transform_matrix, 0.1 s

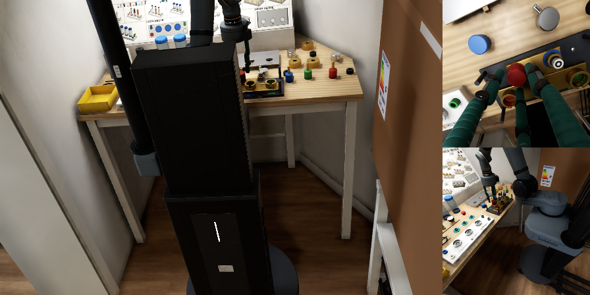R 513 -38 887, 0 0 -100, 37 -93 0, 46. Base. Camera -930 -234 1632, 78 18 -60, 11 -98 -15
matrix: 0.927 0.375 0.004 0.513 0.375 -0.927 0.002 -0.038 0.004 0.000 -1.000 0.887; gripper: 0.046
base: 0.000 0.000 0.000

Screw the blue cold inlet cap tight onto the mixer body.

matrix: 0.856 0.516 0.002 0.516 0.516 -0.856 -0.002 -0.037 0.001 0.003 -1.000 0.904
